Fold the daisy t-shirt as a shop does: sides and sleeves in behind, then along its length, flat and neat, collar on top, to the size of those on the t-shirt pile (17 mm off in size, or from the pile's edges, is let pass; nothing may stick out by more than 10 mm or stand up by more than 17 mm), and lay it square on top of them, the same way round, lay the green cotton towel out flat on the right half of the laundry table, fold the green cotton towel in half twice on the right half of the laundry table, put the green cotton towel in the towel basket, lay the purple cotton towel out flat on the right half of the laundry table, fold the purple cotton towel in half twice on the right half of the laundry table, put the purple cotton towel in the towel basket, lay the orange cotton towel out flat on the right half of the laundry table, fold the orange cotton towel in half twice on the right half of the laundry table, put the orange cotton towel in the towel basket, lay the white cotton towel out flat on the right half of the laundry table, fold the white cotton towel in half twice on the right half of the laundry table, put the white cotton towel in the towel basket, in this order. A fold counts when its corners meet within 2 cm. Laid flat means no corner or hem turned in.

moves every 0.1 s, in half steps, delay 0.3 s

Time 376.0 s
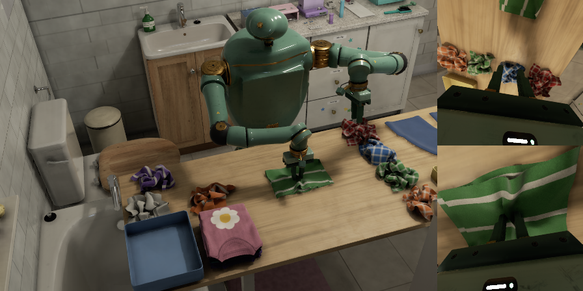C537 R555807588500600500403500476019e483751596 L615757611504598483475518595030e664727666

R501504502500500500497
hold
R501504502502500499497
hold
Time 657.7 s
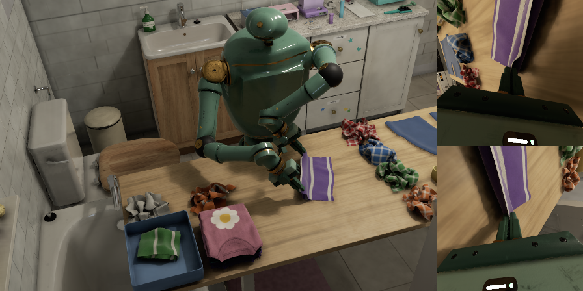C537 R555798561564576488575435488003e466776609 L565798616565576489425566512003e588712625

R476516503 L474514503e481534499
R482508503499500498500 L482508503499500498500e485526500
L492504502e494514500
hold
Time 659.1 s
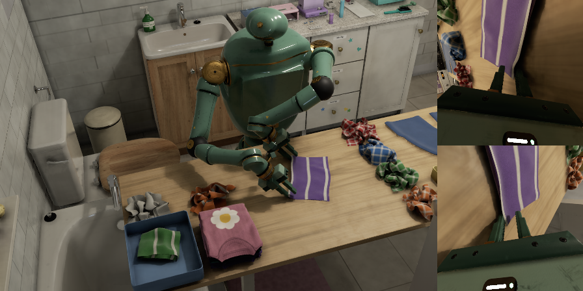C537 R547803562567573488572432488024e457780615 L556804618567573489428568511024e581726624

R478486504501500504500 L478484504501500504500
R480480503502500506500 L481480505502500506500
R485472504501504510500 L487474504501504512500
R488466503503506518500 L497466503503506518500
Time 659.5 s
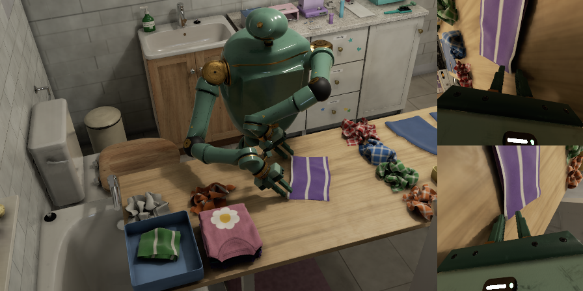C537 R543802563567574488573432488024e453779616 L552802618567574489427568511024e578726624

R494458502504506522500 L508460500503508520500
R498454499504508522500 L513458496504508522500
R498464501505506517500 L513466496503506518500
R499474502503504512500 L512474497503504512500
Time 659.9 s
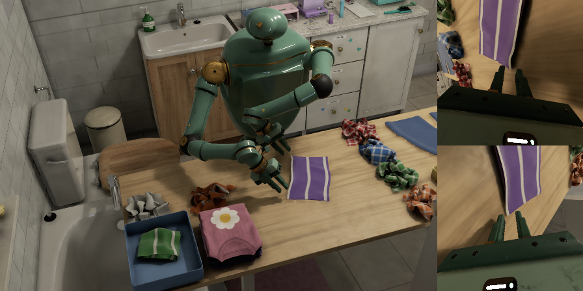C537 R539797564560579487577438485024e451775613 L549796619560579488422561514024e582723624

R499486502502502506500 L506486498
R500494500
hold
hold
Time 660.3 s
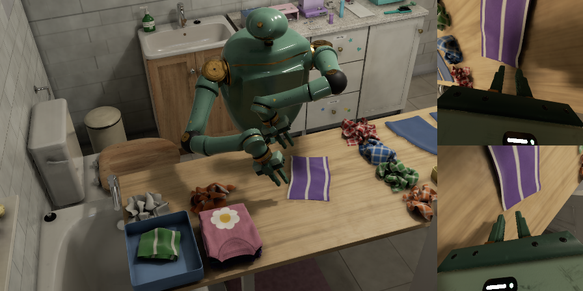C537 R539789563549586487584449480024e453767606 L551789618549587488416550520024e593719623

hold
R499496504501506504528 L508498500501508502528
R500492506504514505500 L515496496502516506500
R502490508508522506500e509492493 L525494491503524510500
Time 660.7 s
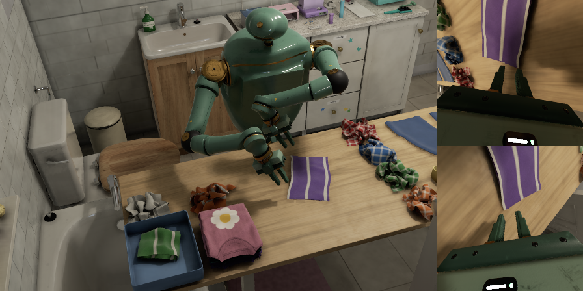C537 R539789563549586487584450479024e454766606 L552789618548587488416550520024e594719623

R500492508510528507500 L530492489503530512500
R501494512509532510500 L534492486504532513500
R502494516509532510500 L534494486506532513500
R504494515509530510500 L532496487505534511500e574548519
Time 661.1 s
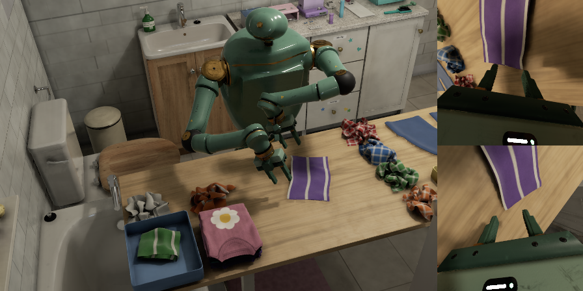C537 R539787565544589485582454467052e454765605 L555788617542589483417545532052e601720623

R504494515511530509500 L529496486503534512500
R505496519511530509500 L528498482504534513500
R507498519511530509500 L528498480506532513500
R507498517509530510500 L527500478503532512500
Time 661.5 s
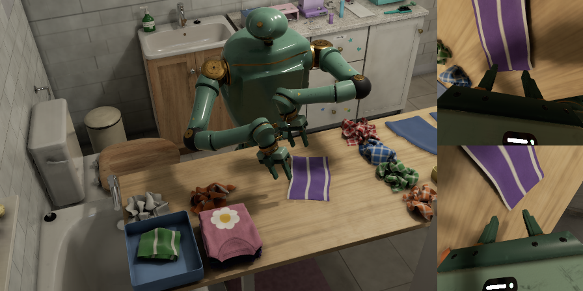C537 R539786567533593482575463446052e457761602 L562787614528593478424535554052e617728626

R507498517508532508500 L527500478503532512500
R508500521510532506500 L527502478505534509500e539558535
R506500521511532503500 L525502478506534507500e528552532
R508504521513532501500 L525506477508534506500
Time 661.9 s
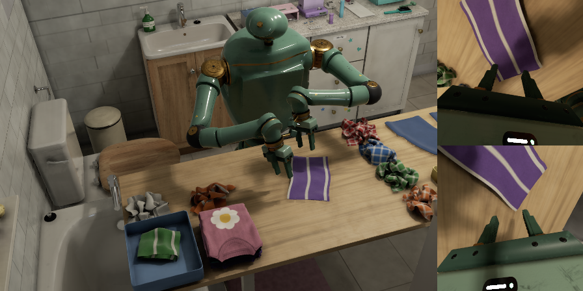C537 R540786571523596483563472427052e461756599 L568786609513596476436526572052e630740633

R510504522513532501500 L524506475510534506500
R513508525513532501500 L524510475510534506500
R515512525512534499500 L523512471508534506500
R518514528512534499500 L522514469508534506500
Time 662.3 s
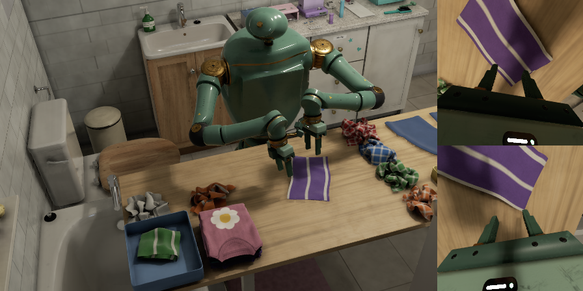C537 R542787575518597486543480412052e464752597 L574787604502598480455518587052e637751640

R519516530510532499500 L522516467507534504500e490532507
R521518530510532499500 L522518467507534504500
R521520530512534499500 L523518464509534504500
R525520530512534499500e525510501 L521520463510534506500
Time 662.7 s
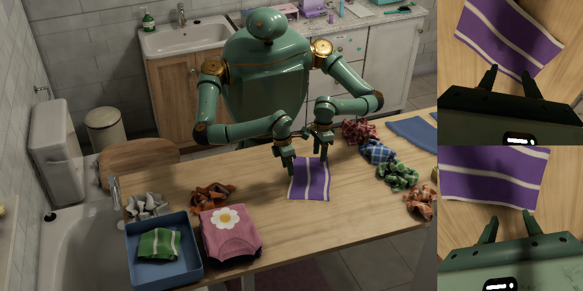C537 R546790581515598491520488403052e467750596 L579790597493599488478510597052e638757643

R526520532510532499500 L519522465508532506500
R522518527508524500500 L515518471505526505500
R516512518506516500500 L513512480502518501500
R507506510504508499500 L506504490500510500500
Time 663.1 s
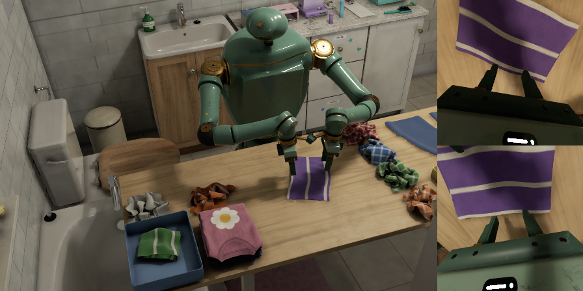C537 R551794587514599495495496400052e471751596 L583795589488599498503502600052e635762643

hold
R498498501500500500500
hold
hold
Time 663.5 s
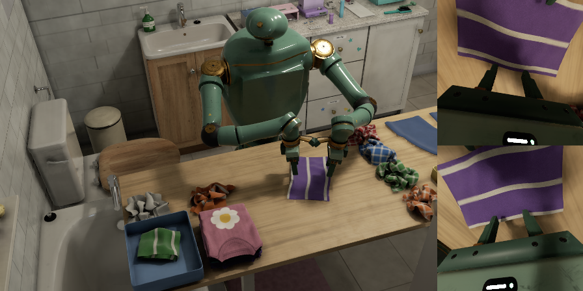C537 R554797590514599497484500401052e475753596 L586797585486599503515500599052e632764642

hold
R501506502 L498508501
R501514502 L498518499
R500522500 L498528499
R500528500 L496532501
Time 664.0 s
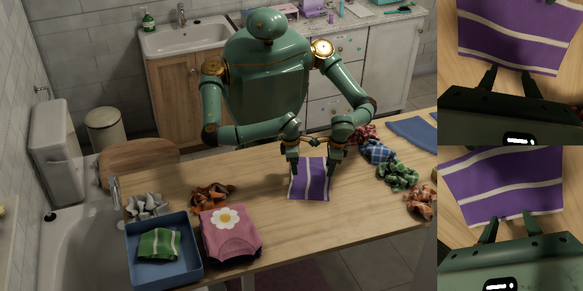C537 R554797590513599498484500401052e475753596 L586797585486599502515500599052e632764642

R500526500 L496528501
R500520500 L498520501
R500514500 L498512501e491514505
R501510502 L499510502
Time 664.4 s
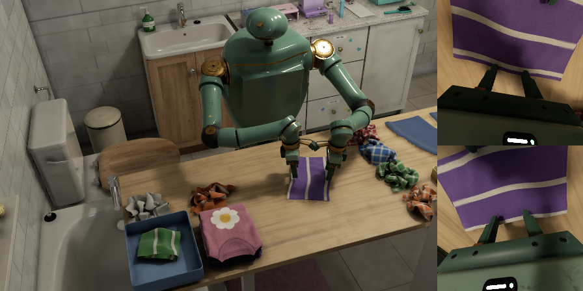C537 R554801590513599498484500401052e475756597 L585803585486599502515500599052e630767643

R501510502 L499508502
R501512502 L501506502
R500510500 L501506502
R500506500
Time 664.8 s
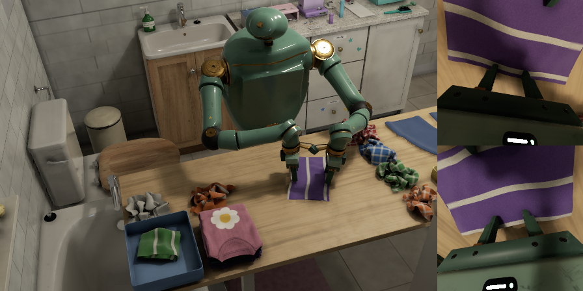C537 R554805590513599498484500401052e475758598 L585806585486599502515500599052e628770644

L501506502
hold
hold
R500504500500500500496 L501506502500500500496
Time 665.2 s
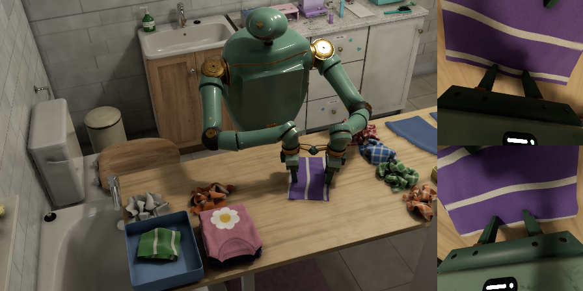C537 R554807590514599498484500401052e475759599 L585807585486599502515500599052e628770644

hold
L501506502500500500496
L501506502500500500496
hold
R500504500500500500496 L500506500500500500496
hold
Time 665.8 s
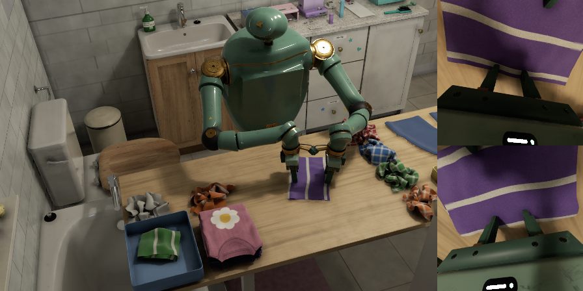C537 R554807590514599498484500401052e475759599 L585807585486599502515500599046e628770644

R500504500500500500496 L500506500500500500496
hold
R500504500500500500496 L500506500500500500496
hold
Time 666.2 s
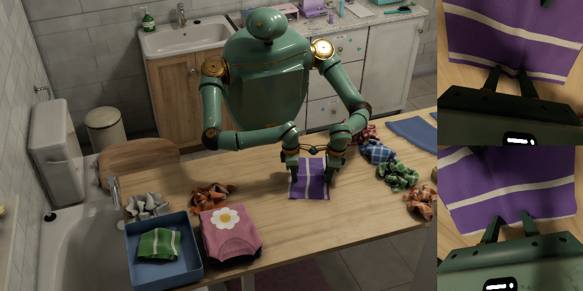C537 R554807590514599498484500401044e475759599 L585807585486599502515500599040e628770644

R500504500500500500496 L500506500500500500496
hold
R500504500500500500496
hold
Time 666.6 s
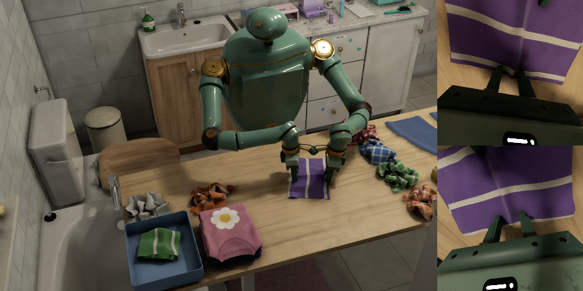C537 R554807590514599498484500401037e475759599 L585807585486599502515500599032e628770644

R500504500500498500497
hold
R500504500500500500500
hold
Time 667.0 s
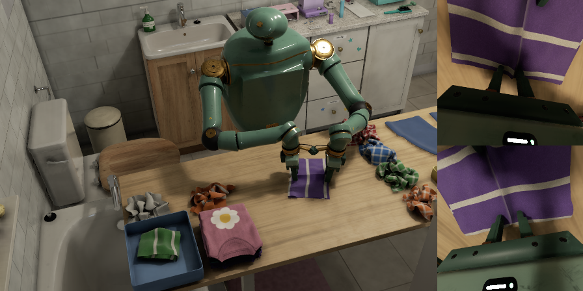C537 R554807590514599498484500401029e475759599 L585807585486599502515500599028e628770644

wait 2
R498504501500500500504
hold
R500504500500500500497
hold
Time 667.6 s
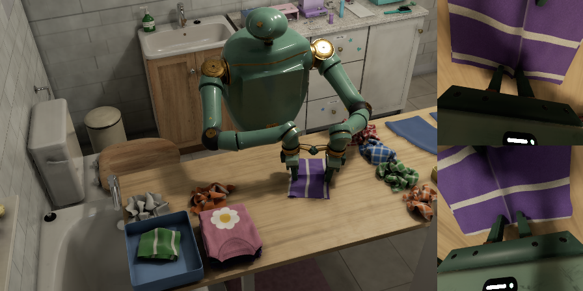C537 R554807590514599498484500401027e475759599 L585807585486599502515500599028e628770644

hold
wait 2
R498502501500500500496 L500506500500500500496
hold
R498500499500500500496 L500506500500500500496
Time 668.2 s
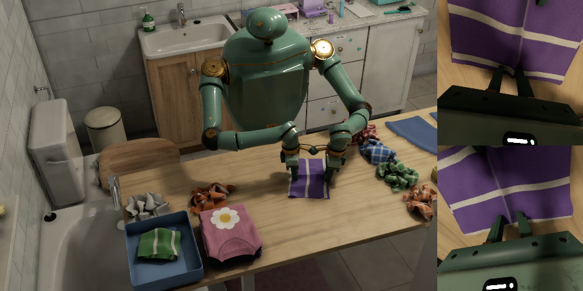C537 R554807590514599498484500401028e475759599 L585807585486599502515500599028e628770644

hold
R500502500500500500496 L501506502500500500496
hold
R500500500500500500496 L501506502500498500496
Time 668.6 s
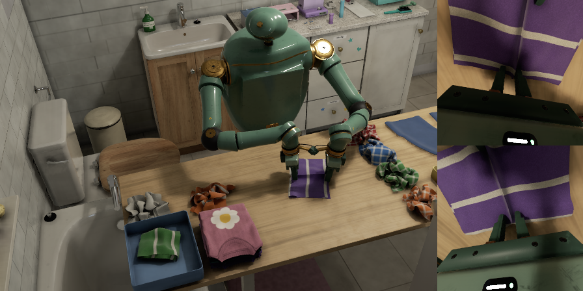C537 R554806590514599498484500401021e474759599 L585807585486599502515500599021e628770644

hold
R500502500500500500497 L500506500500500500497
hold
R500500500501500502497 L502506499500500500497
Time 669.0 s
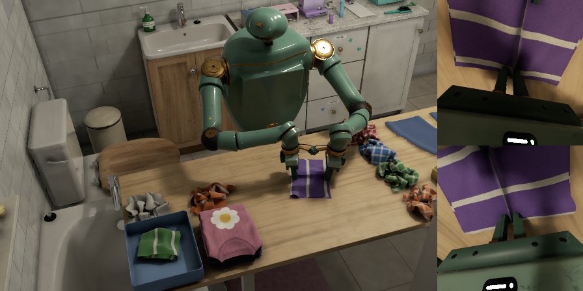C537 R554806590514599498484500401013e474759599 L585807585486599502515500599013e628770644

hold
R500502500500500500497 L500506500500500500497
hold
L501506502
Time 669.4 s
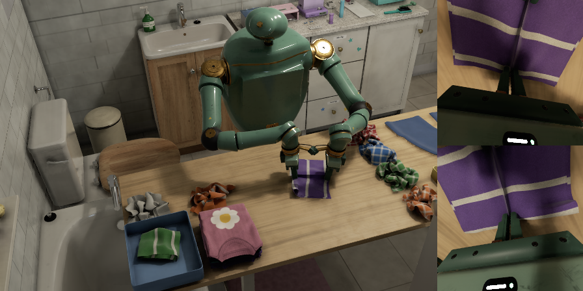C537 R554806590514599498484500401005e475759599 L585807585486599502515500599007e628770644

hold
hold
R499490498498498501506 L501494502498500501506
R499476498496498501500 L500480500
R501460496496500501500 L501462498496500499500
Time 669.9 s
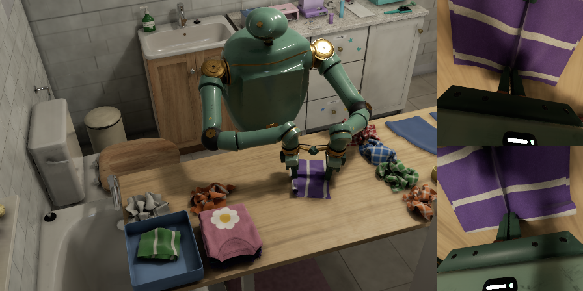C537 R554807590514599498484500401002e475759599 L585807585486599502515500599004e628770644

R500448494494500502500 L503450495494500500500
R499446490490496501500e499470490 L502446493492496500500
R496448487488494501500e500472492 L501444489488492501500
R494450479488492501500 L498446486486492502500
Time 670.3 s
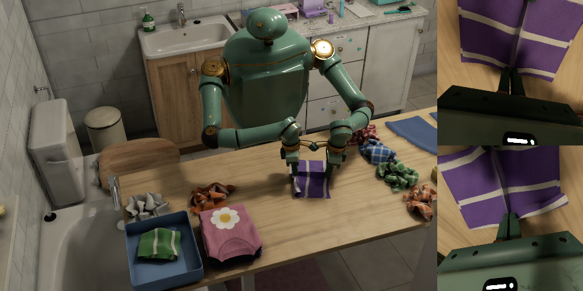C537 R554801589513599496485498401002e475756597 L585801585486599499515503599005e630768644

R495452474486492502500 L498450484486492502500
R493456469486492502500 L498452480488492501500e499486490
R493458467486492502500 L498456478487492499500
R492458463484490502500 L495458474484490500500
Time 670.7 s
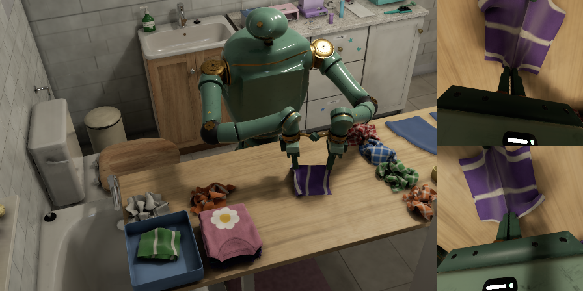C537 R553789585513598487489489401002e475749595 L585790582485598490510512599005e633763642

R493460460482488501500 L494460472481488499500
R494466456479486500500 L494464471479486500500
R492472450479486500500 L492468465479486498500
R490476449479486500500 L492474463479486498500
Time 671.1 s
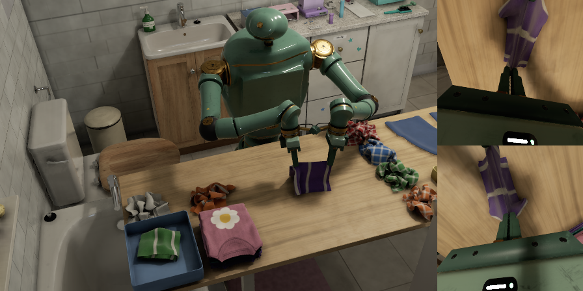C537 R552780578513597478496478403002e474743594 L584781577485597479503522598005e632760640

R488480449481488499500 L490478463481488499500
R491484459484490500500 L490484472484490500500
R494490472490494501500 L495492481489492499500
R498494486494498500500 L498496492494496500500
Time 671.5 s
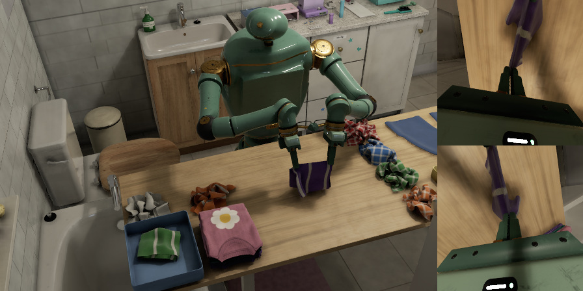C537 R550775567517592465506464407002e472742594 L582774569489592463493536593005e630759638

L499498498
hold
hold
hold
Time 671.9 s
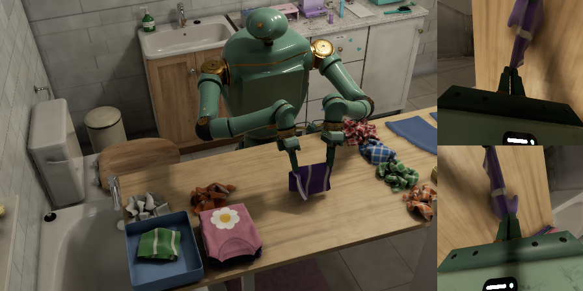C537 R549773562518590460510458410002e470743594 L581773566490590457489542590005e627759637

hold
hold
hold
hold
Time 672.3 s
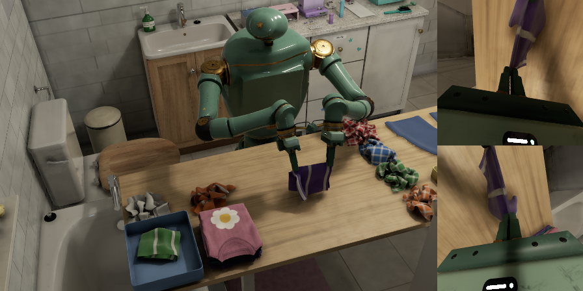C537 R549773562518590460510458410002e470743594 L581773566490590457489542590005e627760637

hold
hold
hold
hold
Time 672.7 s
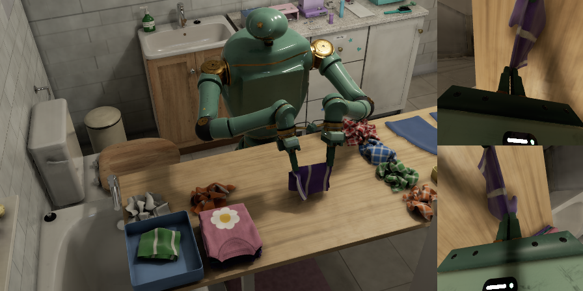C537 R549773562518590460510458410002e470743594 L581773566490590457489542590005e627760637

hold
hold
hold
hold
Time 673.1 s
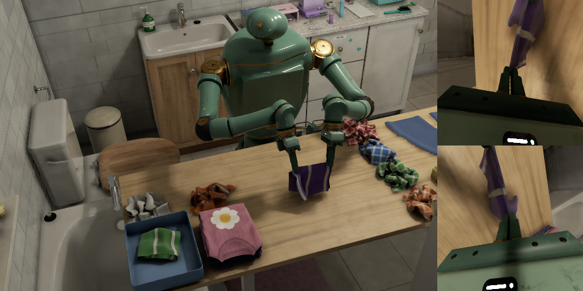C537 R549773562518590460510458410002e470743594 L581773566490590457489542590005e627760637

hold
hold
hold
hold
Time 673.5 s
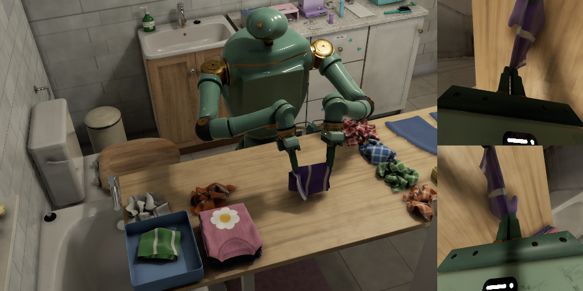C537 R549773562518590460510458410002e470743594 L581773566490590457489542590005e627760637

hold
L501500502
R500504506498500501500e499512502 L500504506498500499500
R499512513496500499500 L497512511495500497500
R497518519491500498500 L497518518491500498500e503530518
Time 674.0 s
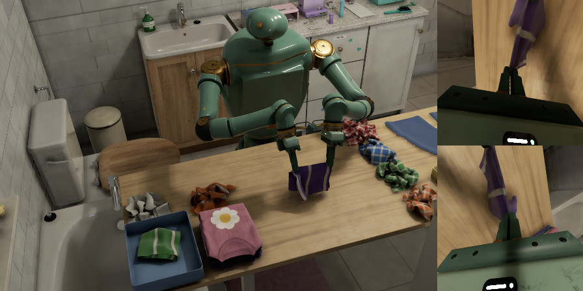C537 R549773562518590460510458410002e470743594 L581773566490590457489542590005e627760637

R496520522489500499500 L496524524491500498500
R497522526490500501500 L495524528491500498500
R498522530492500500500 L494522529491500498500
R496522530491500498500 L496522530492500500500
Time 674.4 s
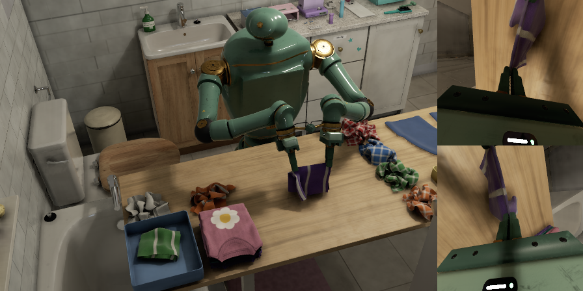C537 R549776565519587455509453412002e469747595 L580777569491587452490547588005e628765640

R494520529491500498500 L497522532492500500500
R494518529492500500500 L497520532491500498500
R495518528492500500500 L496520530491500498500
R497520528494500500500 L497518528494500500500
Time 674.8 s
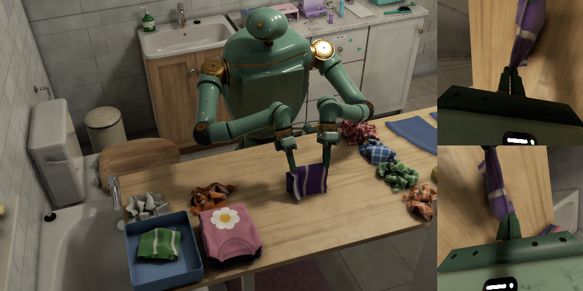C537 R548781571520584450509448415002e467750596 L579781575492585447490552585005e630770645

R497520528494500500500 L499518525494500500500
R497520528494500500500 L497520526493500498500
R497522526494500500500 L495522526493500498500
R497522526494500500500 L497522526494500500500
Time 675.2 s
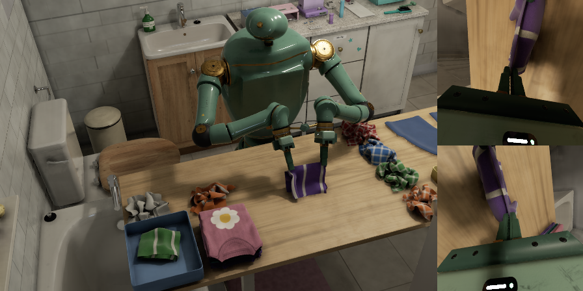C537 R548785576520582446509443418002e466753597 L579785581492581443490557582005e633775651

R497524528494500500500 L497522526494500500500
R497522528494500500500 L497522526494500500500
R497520526494500500500 L497524526494500500500
R496522524494500500500 L497524526494500500500
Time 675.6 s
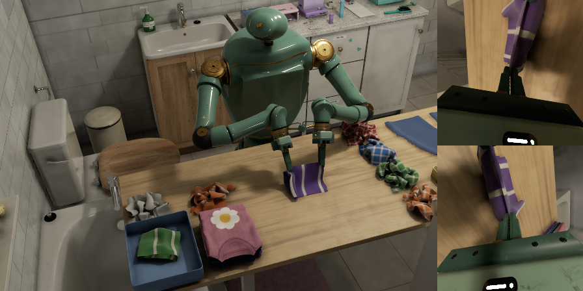C537 R547790582520579442509439421002e466757599 L578790586493579439491561579005e634779656

R498522523493500498500 L495522528494500500500
R497522526494500500500 L495522528495500497500
R497522526494500500500 L495520528495500497500
R497522528496500499500 L495522526494500500500
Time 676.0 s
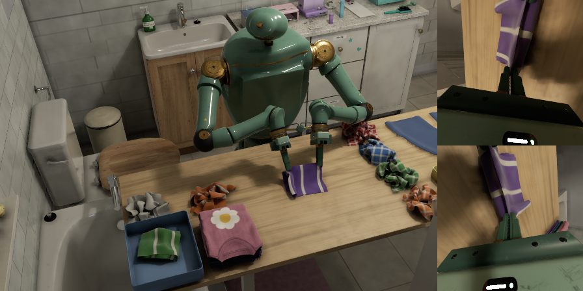C537 R547795588521575438508435424002e467762601 L577796592493575435491565576005e636784665

R495520528496500499500 L497522526
R494518531496500499500 L498518530496500499500
R494516531 L496514530
R495510528498500501500 L497510526498500499500
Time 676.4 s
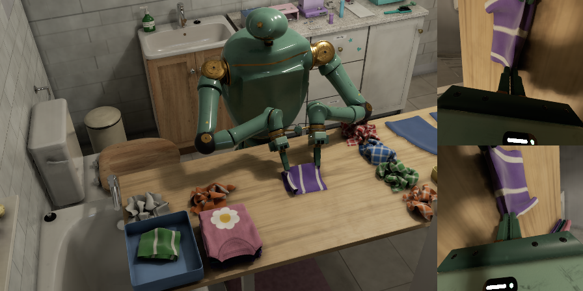C537 R546800594521573435508432427002e467767603 L577801598494573432491568573005e638787671

R497504519498500501500 L499506517498500501500
R499502511498500501500 L500502508
L499500502
hold
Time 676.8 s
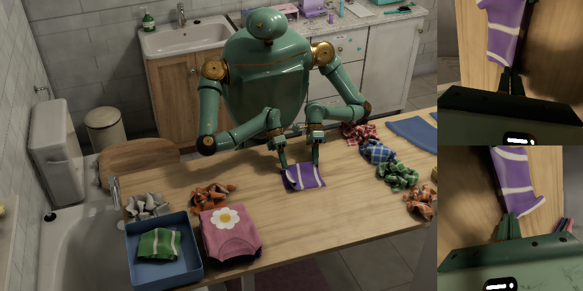C537 R545802599521572434508431428002e468771605 L576803603494572430492569572005e638788675

hold
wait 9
R500500500500500500540 L501500502500500500540
R500500500500500500540 L501500502500500500540
R498500501500500500540 L500500500500500500540
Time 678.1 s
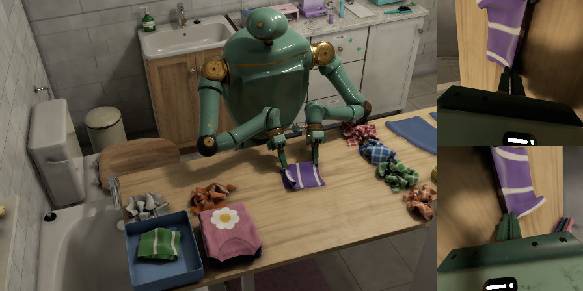C537 R545803599521571433508431428002e468772606 L576803603494571430491569572005e639788676

R498506507502500501540 L496512509504500499540
R498508507502500501540 L497514511504500499540
R501500504500500500540 L501500502500500500500 B500500500
R501498502500500500534 L501500504502500501496
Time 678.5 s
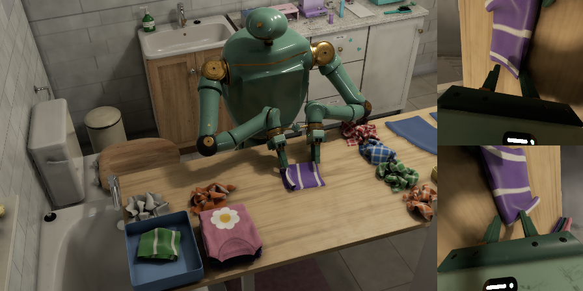C537 R545802599521570432507430429042e468771606 L576801602494570429491571570045e639788675

L501506504504500501496
L501502504504500499496
L499502504504500499496
hold
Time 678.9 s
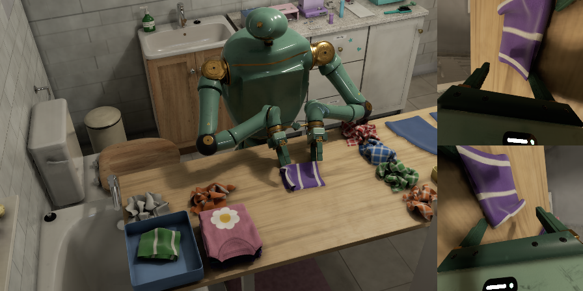C537 R545795594522564427505424435105e468769604 L577798600495566425491574566074e639787674

R499524519511500501496 L500498500501500502496
R500524523 L499498504
R498516523 L499496511500500500500
R498512530 L496492516500500500506
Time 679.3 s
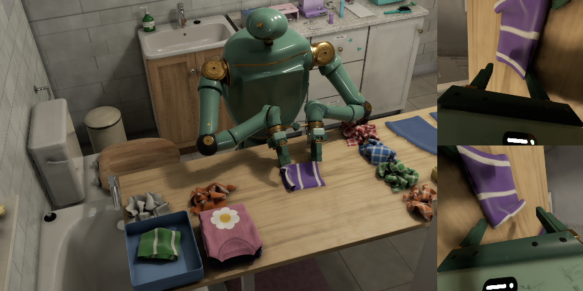C537 R545795594522564426505424435105e468769604 L577799600495567426491573567070e638788674

R499506534 L495486520
R500494529517498501500 L500476523504500501500
R504480515521496500500e500482494 L508468521513500501500
R506464498521496500500e500466484 L511458516517500501500
